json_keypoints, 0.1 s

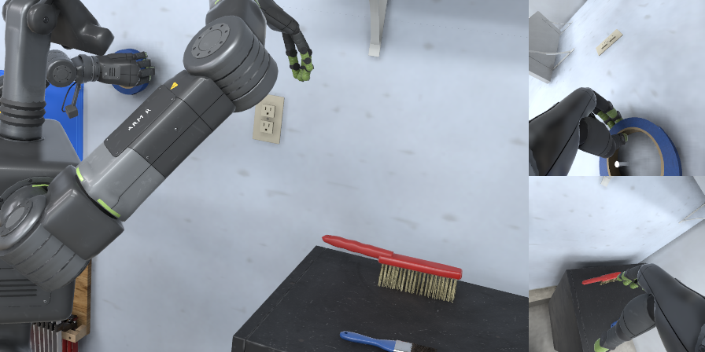R 434 39 411, 0 0 -100, 100 0 0, 96, tips 15 -12 123, 21 106 124, 4 106 125, -13 107 122, -28 104 102. L 351 604 302, 71 71 0, -71 71 0, 10, tips 15 -32 124, 20 -57 126, 4 -57 125, -12 -49 120, -28 -53 109. Camera -60 -1067 602, 40 87 -30, 92 -39 10
{"right": {"points": [433.8, 39.5, 531.2, 375.8, 39.4, 411.2, 491.8, 39.4, 411.2], "thumb": [14.9, -11.9, 123.1], "index": [21.1, 105.6, 124.2], "middle": [3.9, 106.2, 125.3], "ring": [-12.6, 106.7, 121.6], "little": [-28.2, 104.3, 102.2]}, "left": {"points": [266.0, 519.2, 302.1, 340.4, 614.6, 301.7, 361.4, 593.5, 301.7], "thumb": [14.8, -32.3, 124.3], "index": [20.3, -57.3, 125.8], "middle": [3.6, -56.8, 125.0], "ring": [-11.9, -48.6, 119.8], "little": [-27.9, -53.2, 108.9]}}

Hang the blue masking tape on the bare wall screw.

{"right": {"points": [433.8, 39.4, 531.2, 375.8, 39.4, 411.3, 491.8, 39.4, 411.2]}, "left": {"points": [266.1, 520.1, 300.1, 343.9, 612.0, 299.7, 358.1, 597.8, 299.6], "thumb": [13.8, -64.4, 110.2], "index": [19.7, -35.7, 116.5], "middle": [4.3, -46.9, 120.5], "ring": [-11.8, -46.1, 118.4], "little": [-27.8, -53.3, 108.9]}}
